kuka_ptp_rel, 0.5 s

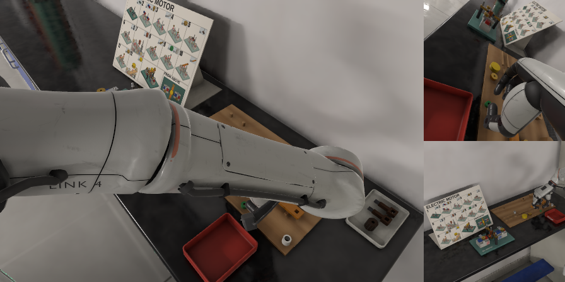R joints 43 34 91 21 81 -142, 561 -266 33, 3 6 -100, 59 80 7, 11, tips 24 44 154, 25 90 156, 9 62 104, -14 57 93, -30 56 84. Torso joints 530. Base. Camera 216 -368 606, 60 33 -73, 47 -88 -1

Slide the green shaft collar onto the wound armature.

PTP_REL {A1 -0.01, A2 1.75, A3 0.91, A4 1.87, A5 -2.59, A6 -1.38}
GRIP(11.5)
SET_thumb({thumb_x 0.1, thumb_y 0.3, thumb_z 0.5})
SET_index({index_x 0.0, index_y -1.0, index_z 0.7})
SET_middle({middle_x 0.1, middle_y -1.0, middle_z -0.3})
SET_ring({ring_x 0.1, ring_y 0.0, ring_z -0.9})
SET_little({little_x -0.5, little_y 0.0, little_z -0.1})
